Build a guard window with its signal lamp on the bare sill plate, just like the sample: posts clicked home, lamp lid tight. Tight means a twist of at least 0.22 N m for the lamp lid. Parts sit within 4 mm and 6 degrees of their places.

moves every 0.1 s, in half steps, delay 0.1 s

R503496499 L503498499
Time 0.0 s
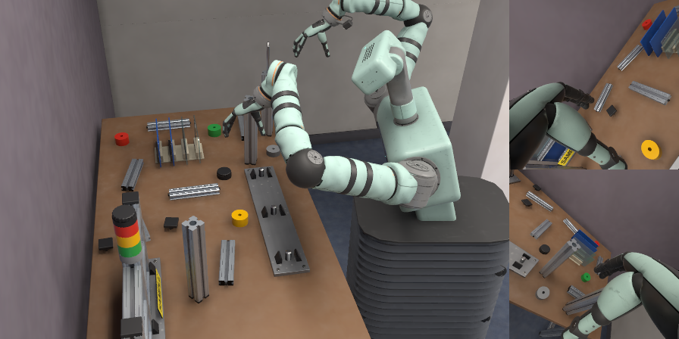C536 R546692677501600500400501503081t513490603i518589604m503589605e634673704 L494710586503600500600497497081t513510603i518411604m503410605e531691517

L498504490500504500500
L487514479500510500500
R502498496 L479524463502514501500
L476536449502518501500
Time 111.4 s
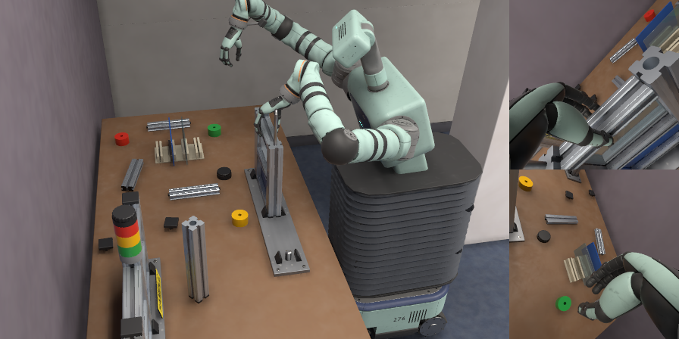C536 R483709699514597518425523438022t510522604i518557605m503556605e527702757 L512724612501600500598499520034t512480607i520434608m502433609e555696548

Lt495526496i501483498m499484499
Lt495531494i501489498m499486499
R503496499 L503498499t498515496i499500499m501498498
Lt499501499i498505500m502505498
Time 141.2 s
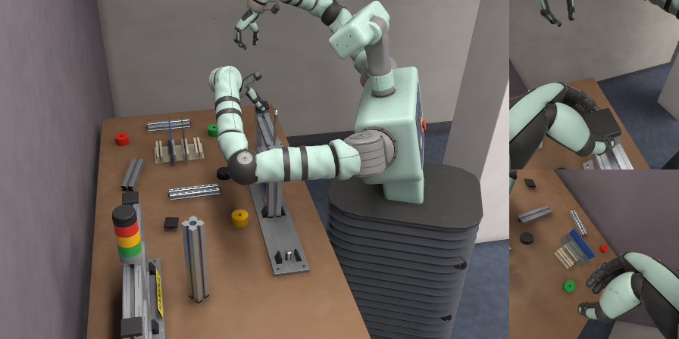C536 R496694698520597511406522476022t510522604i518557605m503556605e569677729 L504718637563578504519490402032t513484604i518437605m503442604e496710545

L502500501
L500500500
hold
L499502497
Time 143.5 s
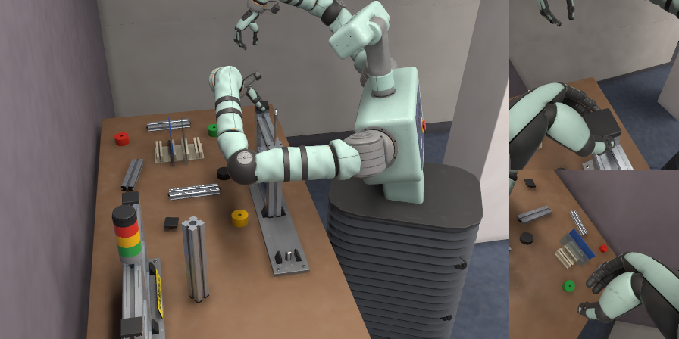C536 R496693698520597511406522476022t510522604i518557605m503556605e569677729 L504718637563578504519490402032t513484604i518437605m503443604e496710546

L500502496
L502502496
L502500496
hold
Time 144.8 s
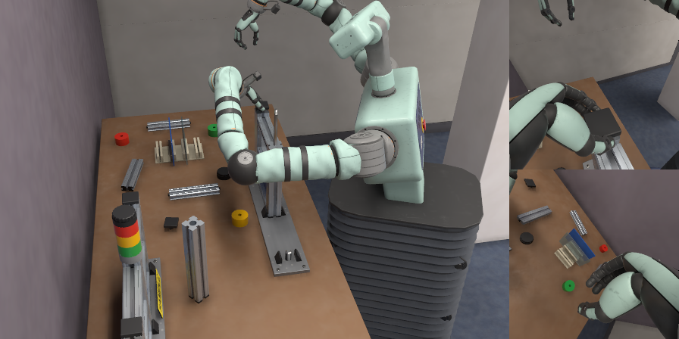C536 R496694699520597511406522476022t510522604i518557605m503556605e569677729 L504718637563578504519490402032t513484604i519437605m504442605e496710545

L503500499
hold
L502500501
L500500500
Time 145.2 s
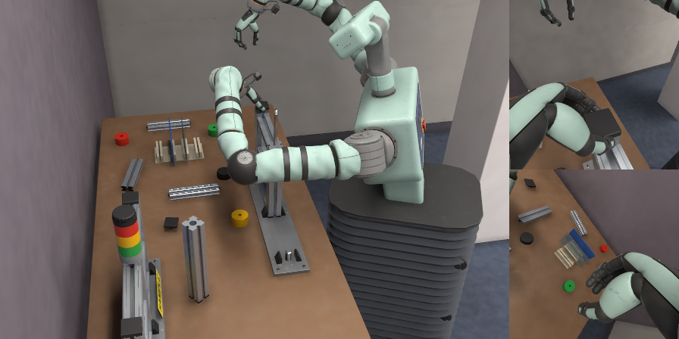C536 R496694698520597511406522476022t510522604i518557605m503556605e569677729 L504718637563578504519490402032t513484604i518437605m503442604e496710546

hold
L502502496
hold
L502500496
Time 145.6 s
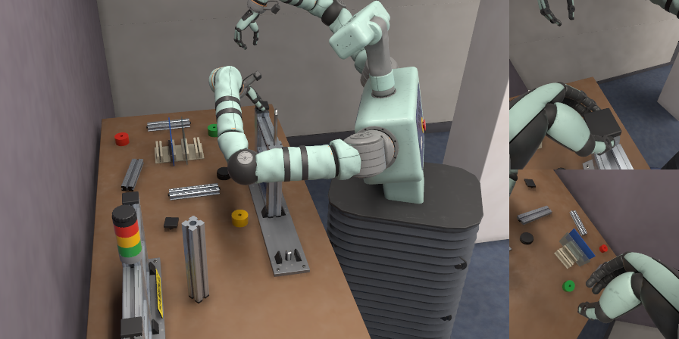C536 R496694699520597511406522476022t510522604i518557605m503556605e569677729 L504718637563578504519490402032t513484604i518437605m504443604e496710545

hold
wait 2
L499500497
hold
L500502496
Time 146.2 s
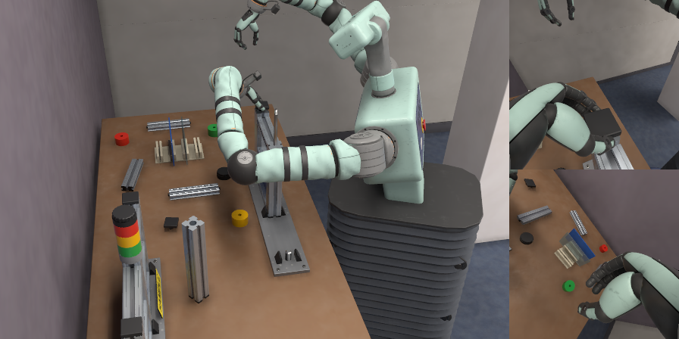C536 R496693698520597511406522476022t510522604i518557605m503556605e569677729 L504718637563578504519490402032t513484604i518437605m504443604e496710545

hold
L502500494
L503500497
hold
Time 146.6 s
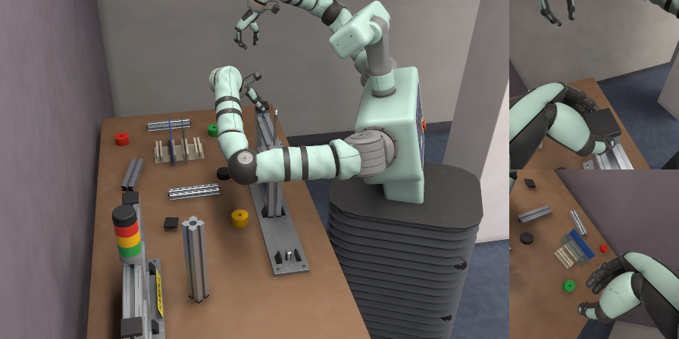C536 R496694699520597511406522476022t510522604i518557605m503556605e569678729 L504718637563578504519490402032t513484604i518437605m504442604e496710545

L503500499
hold
L500502500
hold
L501500498
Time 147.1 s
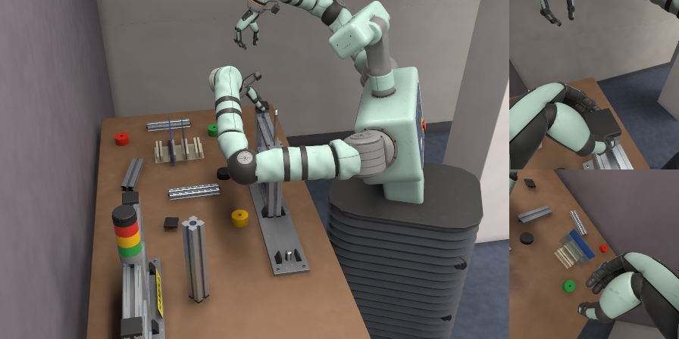C536 R496693698520597511406522476022t510522604i518557605m503556605e569677729 L504718637563578504519490402032t513484604i518437605m504443604e496710546

hold
L502500496
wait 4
L501498498
hold
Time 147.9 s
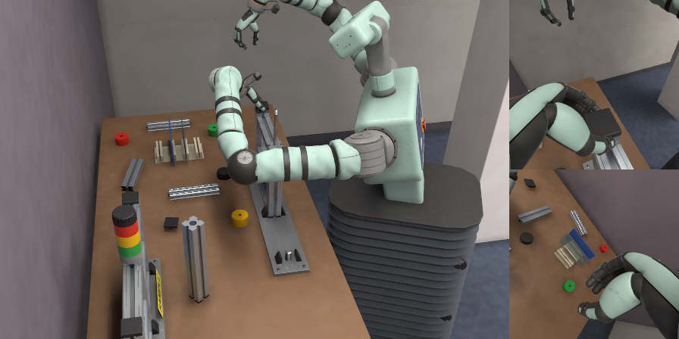C536 R496694698520597511406522476022t510522604i518557605m503556605e569677729 L504718637563578504519490402032t513484604i518437605m503443604e496710545

hold
Lt499491500i499504501m500495500
hold
Lm501496499
L501498498t500492500m501496499
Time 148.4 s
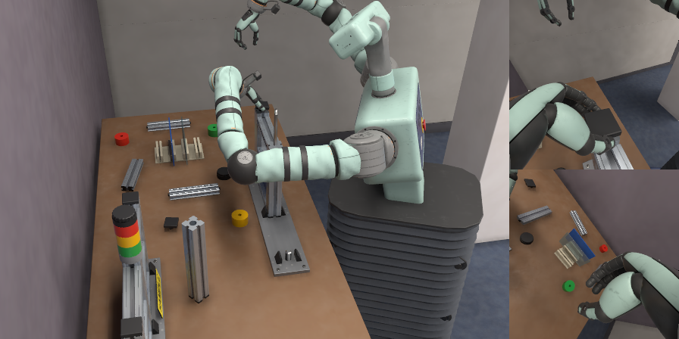C536 R496693698520597511406522476022t510522604i518557605m503556605e569677729 L504718637563578504519490402034t513484605i518436607m503440604e496710545

Lm501496499
Lm501495500
Lm500493501
hold
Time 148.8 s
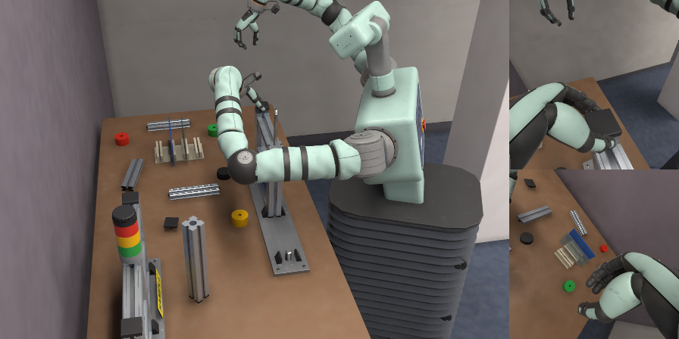C536 R496694698520597511406522476022t510522604i518557605m503556605e569677729 L504718637563578504519490402036t513484606i518436607m505435603e496710545

hold
hold
L501500498500498496500
L497500497500496485500
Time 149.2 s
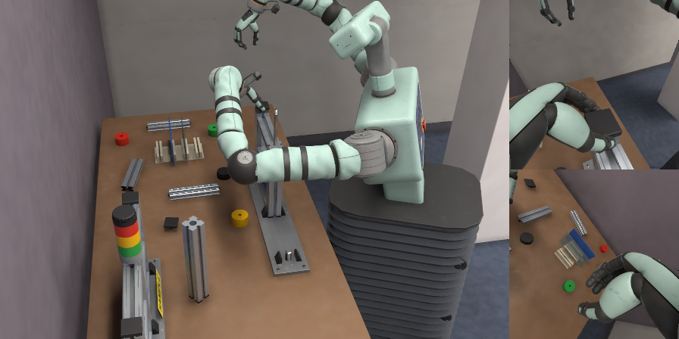C536 R496693698520597511406522476022t510522604i518557605m503556605e569677729 L504718637563577504519490402038t513484606i518436607m504430604e496710545

L497502497501498483500
L499502497
L501504498
L501504498
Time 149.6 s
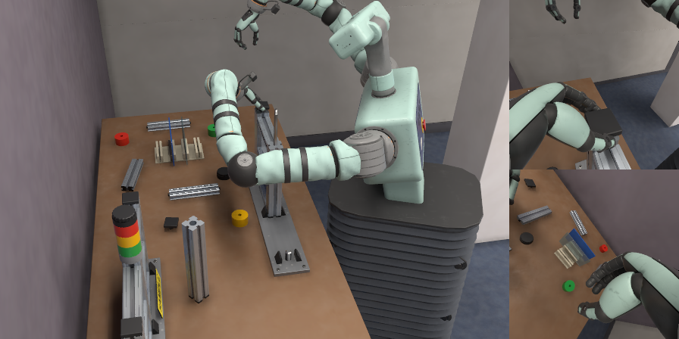C536 R496694699520597511406522476022t510522604i518557605m503556605e569677729 L503718637570572505519488403038t513483606i518435607m504430604e496712545

L503502499
L503504499
L501504498
L501504498
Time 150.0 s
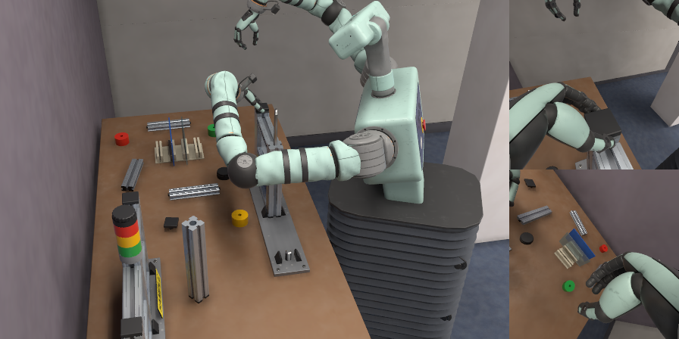C536 R496693698520597511406522476022t510522604i518557605m503556605e569677729 L503720637569572505519488403038t513484606i518435607m504430604e496713545

L501504498
L501504498
L503504499
hold
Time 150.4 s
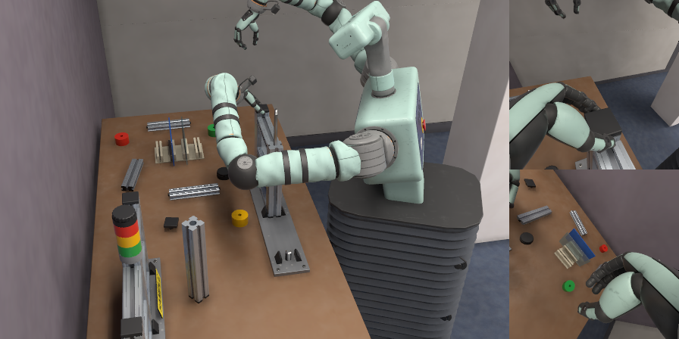C536 R496693698520597511406522476022t510522604i518557605m503556605e569677729 L503721637570572505519488403038t513484606i518435607m504430604e497714545

L501498498
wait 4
Lt499496500i500502500m499499501
Lt497512499i500491500m499494501
Lt497513499
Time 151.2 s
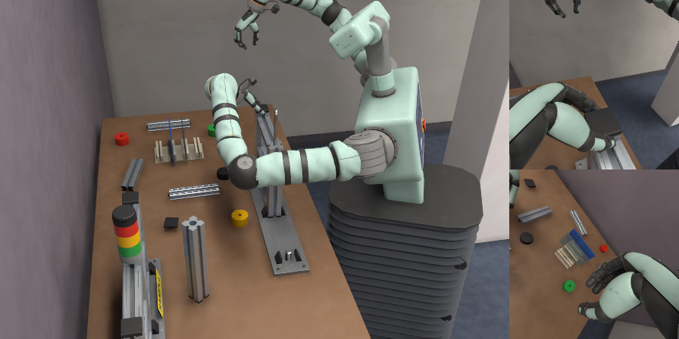C536 R496694698520597511406522476022t510522604i518557605m503556605e569677729 L503721637569572505519488403041t513485606i518434607m504429605e497714545

Lt498513498i499491499
Lt498513498i500495499
Lt499505499i500497499
Lt499501500
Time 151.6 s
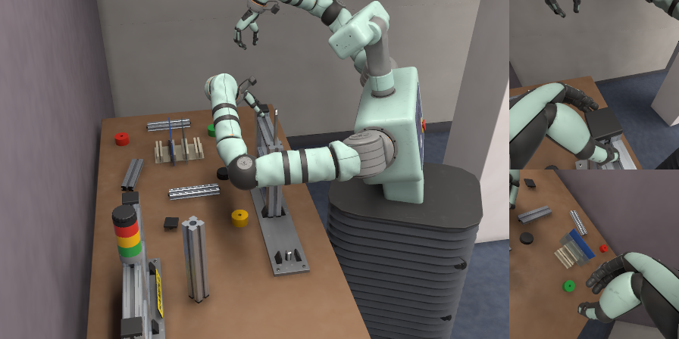C536 R496694698520597511406522476022t510522604i518557605m503556605e569677729 L503721637569572505519488403063t510500604i518425606m503425605e496714545

Lt500497500
Lt500497500i500500499
hold
Lt500499500
Lt500499500
hold
L503494499t503503500i500497500m500497500
L503478499
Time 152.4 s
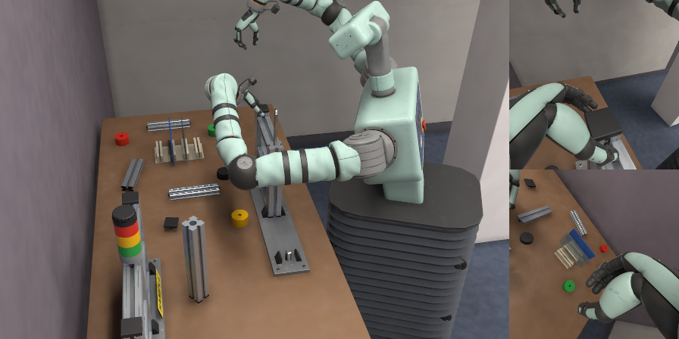C536 R496694698520597511406522476022t510522604i518557605m503556605e569677729 L503721637569572505519488403060t510497604i518425605m503424605e496714545

L501460498t502503500
L497456492499498506500
L491456485499498513500
L476454470500498522500
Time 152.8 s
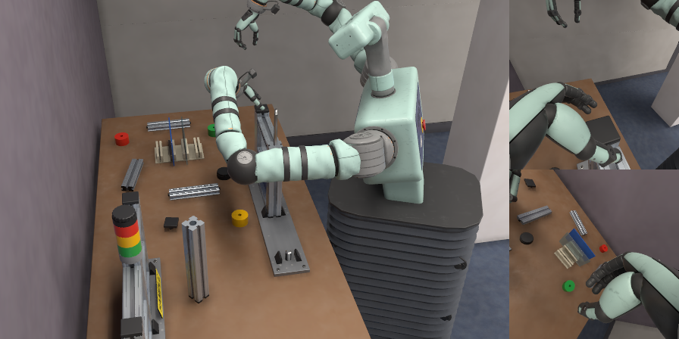C536 R496694699520597511406522476022t510522604i518557605m503556605e569677729 L502714636567574505520489403065t513500604i518422605m503422605e496707545

L458450456498496530500
L444442442495494537500
L434438431495492543500
L429440422493490547500
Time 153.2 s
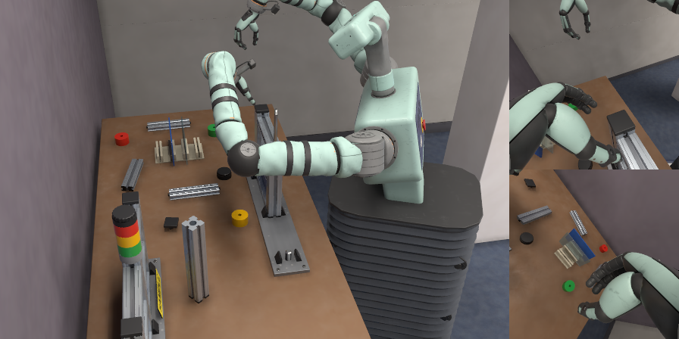C536 R496694698520597511406522476022t510522604i518557605m503556605e569677729 L491702626547588505526492404065t513500604i518422605m503422605e498696537

L427446417490490548500
L431454423489492545500
L438464432492492540500
L449476446493492532500
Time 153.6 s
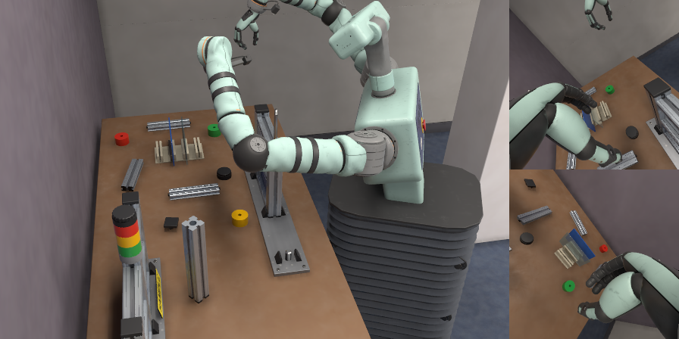C536 R496693698520597511406522476022t510522604i518557605m503556605e569677729 L474691608514599502535496406065t513500604i518422605m503422605e502688528

L463486458493494521500
L480492476495498511500
hold
L503498499
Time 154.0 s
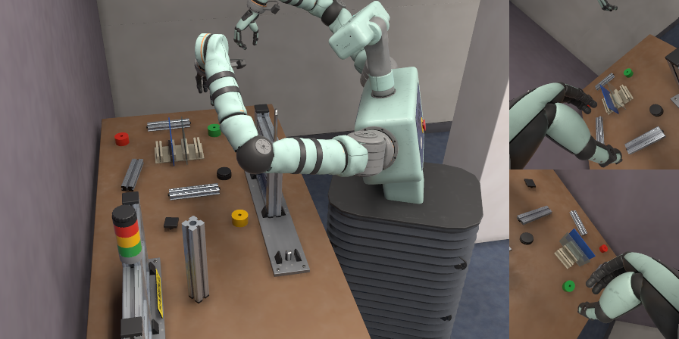C536 R496694698520597511406523476022t510522604i518557605m503556605e569677729 L467689601501600498538498408065t513500604i518422605m503422605e503687526

hold
hold
hold
B500500504
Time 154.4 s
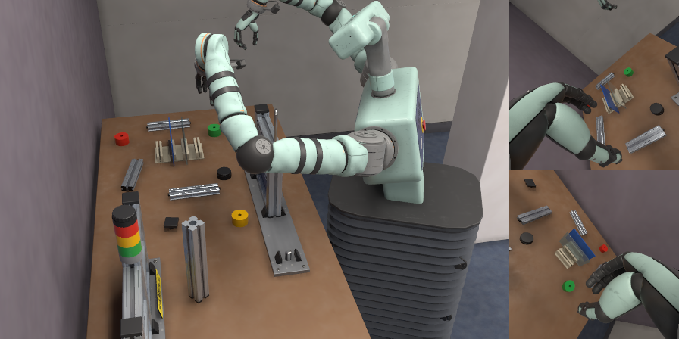C536 R496694698520597511406522476022t510522604i518557605m503556605e569677729 L467689601501600498538498408065t513500604i518422605m503422605e503687526

B500499515
B500498529
B500497544
B500496556
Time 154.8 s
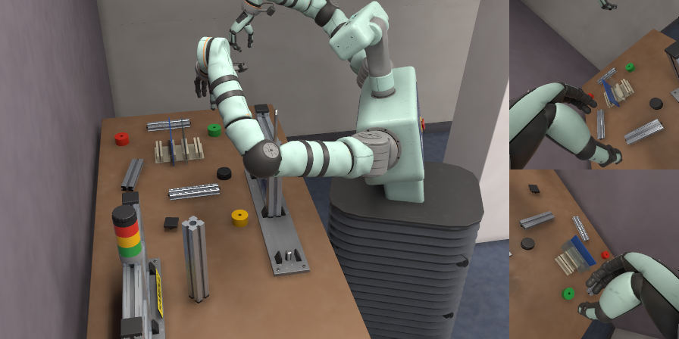C536 R488694689519597512408522468022t510522604i518557605m503556605e558677726 L468689589501600498546498411065t513500604i518422605m503422605e510687518

B500496563
B500496567
B500496568
B500496564
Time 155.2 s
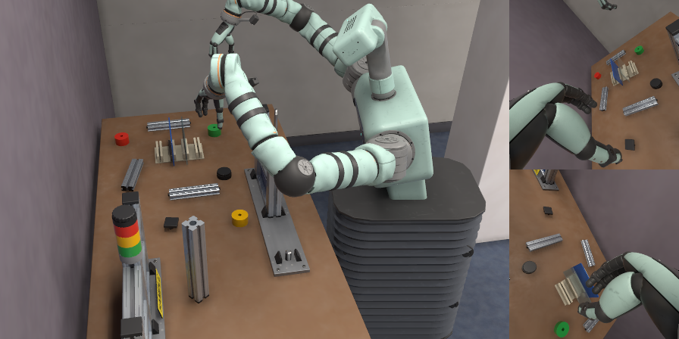C536 R474694664517597516416523450022t510522604i518557605m503556605e535677714 L474689562502600498563498422065t513500604i518422605m503422605e530687501

B500496556
B500497545
B500498531
B500499515
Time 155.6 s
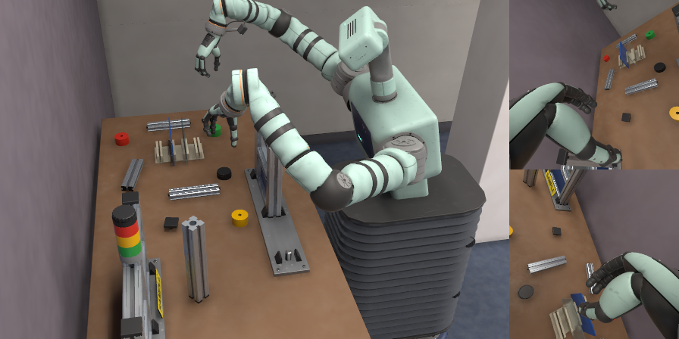C536 R467693645514597519424523439022t510522604i518557605m503556605e520677704 L482689544502600499573498432065t513500604i518422605m503422605e545687492

hold
hold
hold
hold
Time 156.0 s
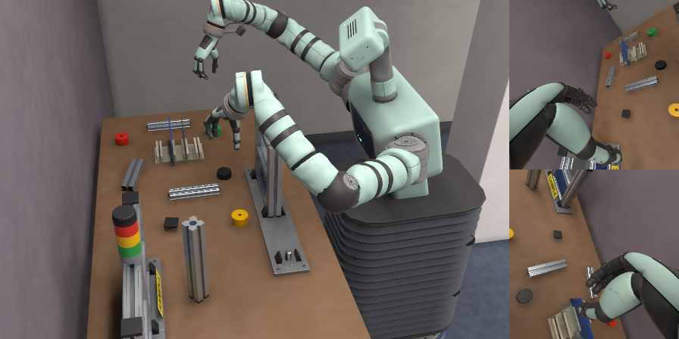C536 R467694644514597518425522438022t510522604i518557605m503556605e520677703 L482689544502600499574498432065t513500604i518422605m503422605e546687491

hold
L495508481
L487518460
L479528441
L471536429
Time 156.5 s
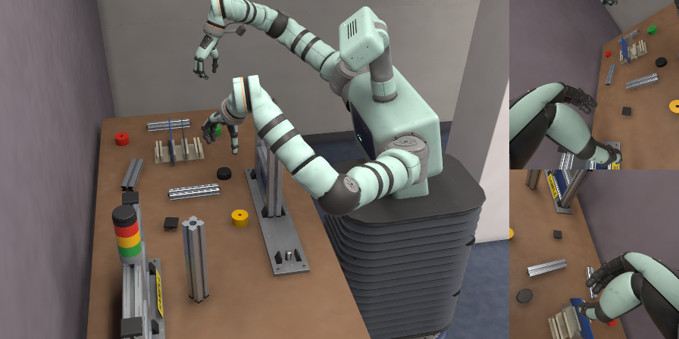C536 R467694645514597518424522438022t510522604i518557605m503556605e520677703 L480692538502600499574498432065t513500604i518422605m503422605e547691489

L465548420
L462556415
L463554419
L466548427497498501500
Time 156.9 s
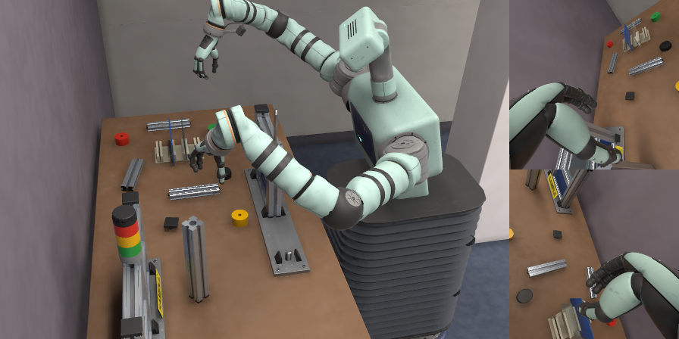C536 R467694644514597518424522438022t510522604i518557605m503556605e520677703 L472702522502600499574498432065t513500604i518422605m503422605e548697487

L472538438
L479530452
L488526473
L496522490
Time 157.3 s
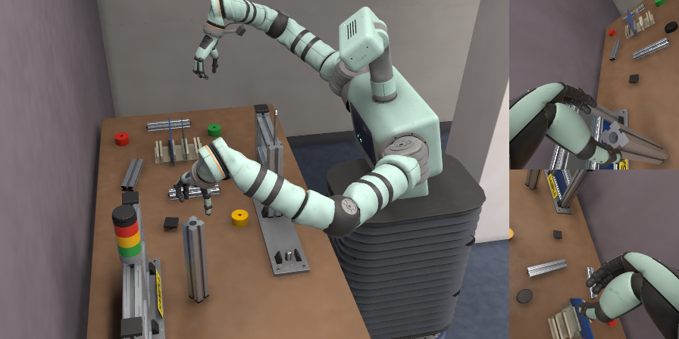C536 R467694644514597518424522438022t510522604i518557605m503556605e520677703 L465713507502600499574498433065t513500604i518422605m503422605e547702488

L501512498
hold
hold
L501512503
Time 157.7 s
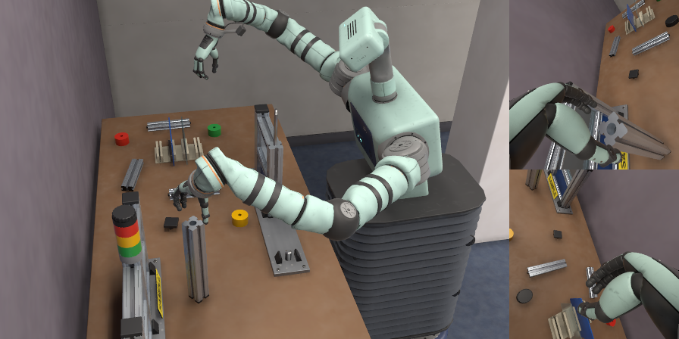C536 R467693644514597518424522438022t510522604i518557605m503556605e520677703 L465715506502600498574497433065t513500604i518422605m503422605e547703487

L498528504
L498538504
L498538504
L500534504
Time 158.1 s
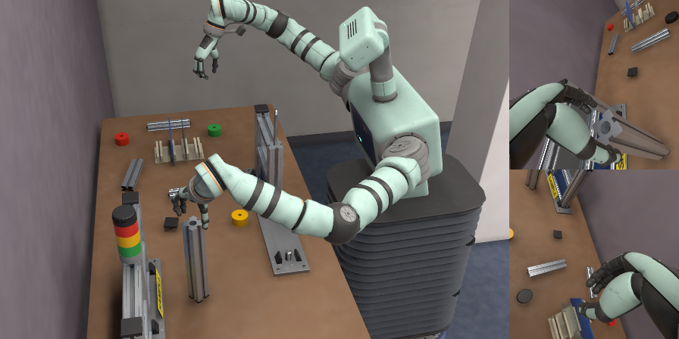C536 R467694644514597518424523438022t510522604i518557605m503556605e520677703 L464722507502600498574497433065t513500604i518422605m503422605e548708487

L503526503
L503514503
hold
hold
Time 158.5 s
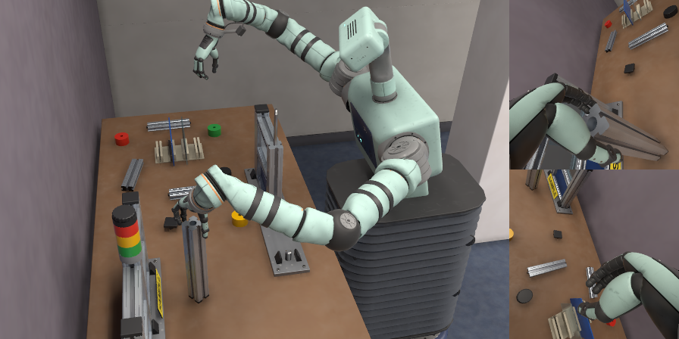C536 R467693644514597518424523438022t510522604i518557605m503556605e520677703 L464728507502600498574497433065t513500604i518422605m503422605e548710486

hold
Lt502486500i500513500m500513500
Lt503473500i500516501m500513501
Lt503474500i501513501m499513501
Lt502478499i501511501m500513500
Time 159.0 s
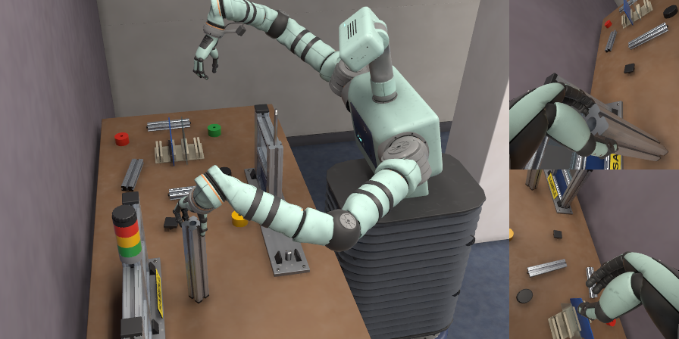C536 R467694644514597518424523438022t510522604i518557605m503556605e520677703 L464728507502600498574497433036t515482605i518433606m503433606e548710486

Lt502476496i501512500m500513499
Lt502471493i501512500m500514499
Lt501470492i501514499m500514498
Lt500470491i500514499
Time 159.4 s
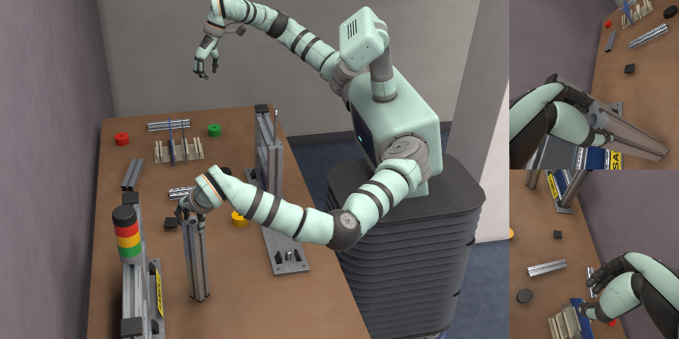C536 R467694644514597518424522438022t510522604i518557605m503556605e520677703 L464727507502600498574498433030t515477606i520434608m503435608e548710486

Lt499470490
Lt498470490
hold
hold
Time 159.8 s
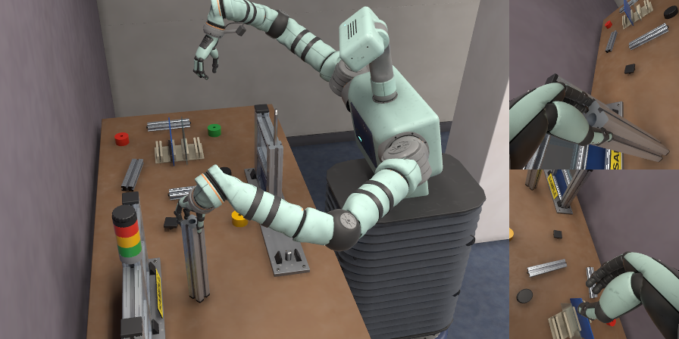C536 R467694644514597518424522438022t510522604i518557605m503556605e520677703 L464727508502600499574498433029t514476607i521434608m502435608e548710486

L504480502
L506458502
L513442505500504500500
L525434513500508500500
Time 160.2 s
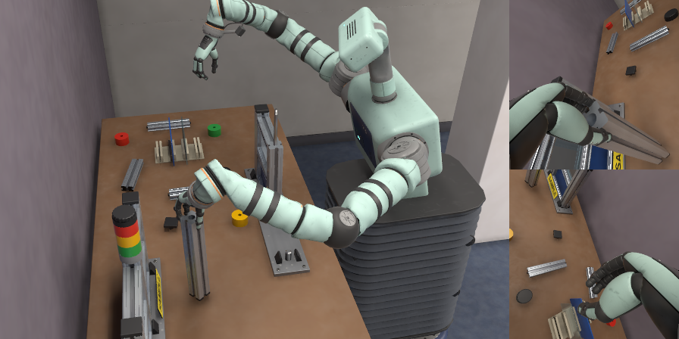C536 R467694644514597519425523438022t510522604i518557605m503556605e520677703 L465721508502600498573498432029t512476606i521434608m502434609e548706487

L544440523500514500500
L562452533500520500500
L580466543500526500500
L593478548501528498500
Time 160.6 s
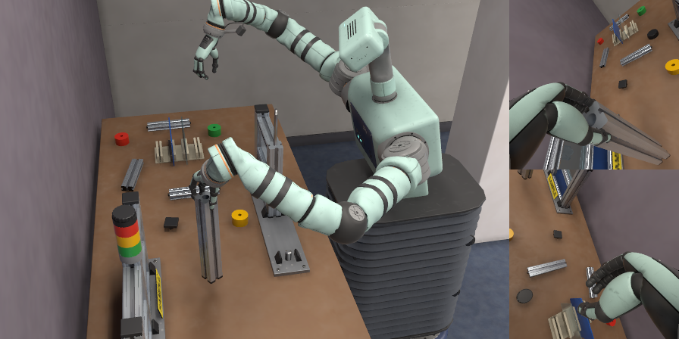C536 R467693644514597518425523438022t510522604i518557605m503556605e520677703 L477711515501600497563497422029t512476606i521434608m502434609e553702482

L599488548501528498500
L601492549501530498500
L599496548501530498500
L598498550502530496500
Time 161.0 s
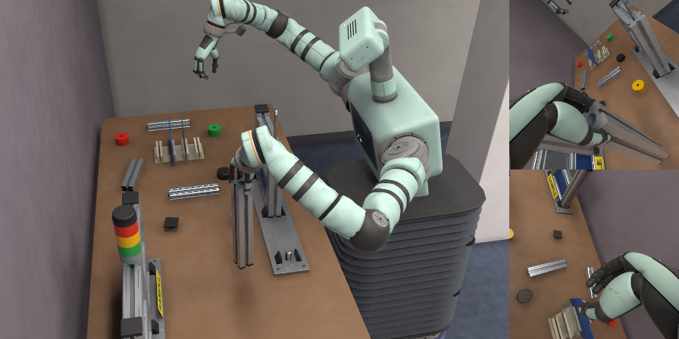C536 R467693644514597518424523438022t510522604i518557605m503556605e520677703 L498710526500600496545497411029t512476606i521434608m502434609e564702476

L601500549502530496500
L599502544501530498500
L587500537501526498500
L569500527502520496500
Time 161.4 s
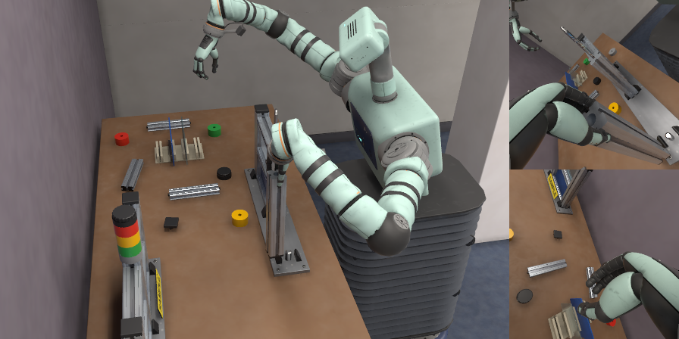C536 R467693644514597518425523438022t510522604i518557605m503556605e520677703 L518711536500600496525496403029t512476606i521434608m502434609e573701473

L545506517502514496500
L522510509501508498500
L509506504
hold
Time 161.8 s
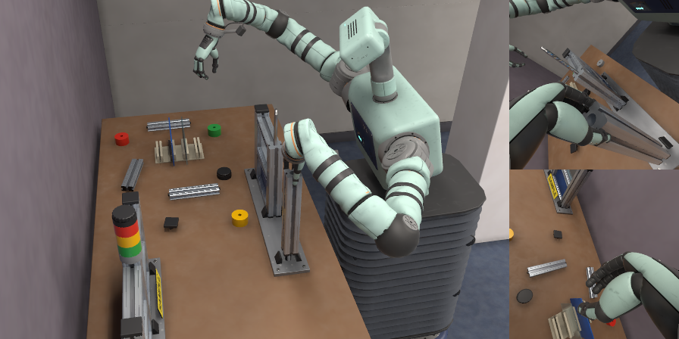C536 R467694644514597518425523438022t510522604i518557605m503556605e520678703 L524714539501600497518497402029t512476606i521434608m502434609e576701472

hold
hold
L501496503
L501496507
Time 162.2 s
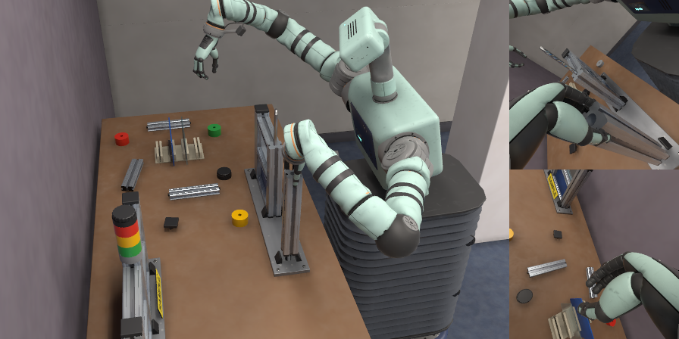C536 R467693644514597518424523438022t510522604i518557605m503556605e520677703 L524714539501600497518497402029t511476606i521434608m502434609e576701472

L502496512
L502498512
L502498512
L502498510
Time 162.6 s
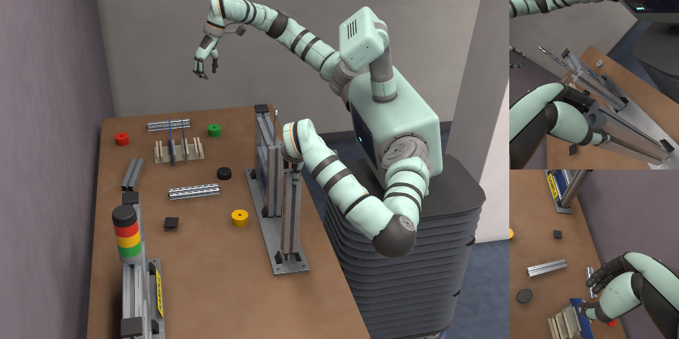C536 R467694644514597518424523438022t510522604i518557605m503556605e520677703 L524715541501600497518497402029t511476606i521434608m502434609e574702472

L501502507
L501504503
L502504501
L502506501
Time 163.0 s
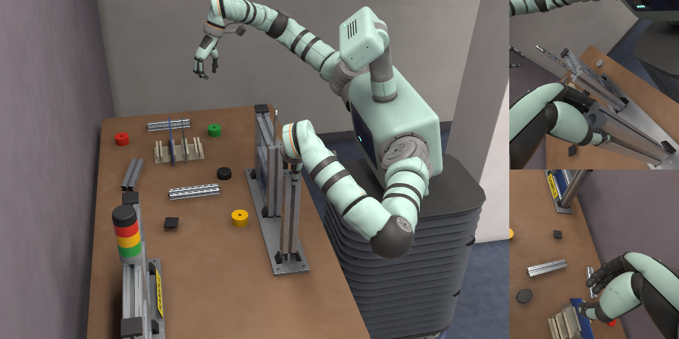C536 R467694644514597518424523438022t510522604i518557605m503556605e520677703 L523716542501600497518497402029t511475606i521434608m502434609e573703473

L503506499
L503506499502500501500
L502504496
L501502492502500501500
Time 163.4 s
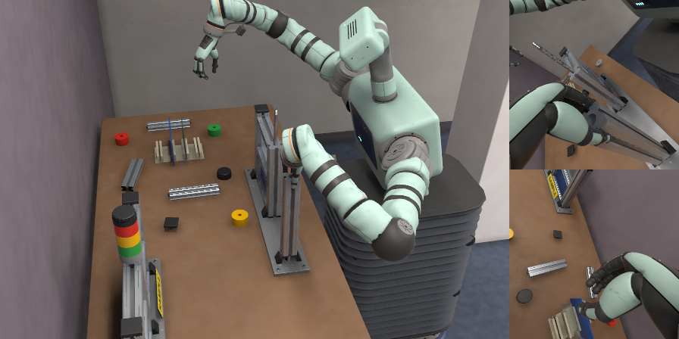C536 R467694644514597518424523438022t510522604i518557605m503556605e520677703 L523719541501600498518498402029t511475606i521434608m502434609e574704472

L502502490504500500500e505516498
L502502490504500500500
L502502490504500500500
L503502493
